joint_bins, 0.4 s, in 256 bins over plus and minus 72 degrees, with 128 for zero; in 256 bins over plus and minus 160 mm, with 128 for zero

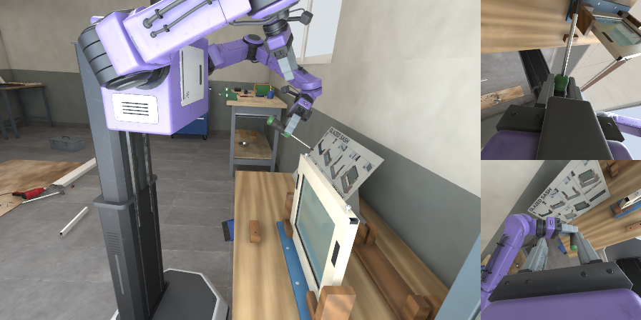R joints 113 13 100 108 -65 -94 -37, 404 122 495, 43 36 -83, -16 -87 -46, 55. L joints 121 53 41 102 -6 -81 49, 423 183 285, -38 -57 -73, 24 -82 51, 27. Torso joints 836. Base. Camera 353 -678 496, -11 92 -37, 99 13 5

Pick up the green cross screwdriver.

128 128 128 128 128 128 128 149 138 133 124 131 139 131 148 47 128 128 128 128
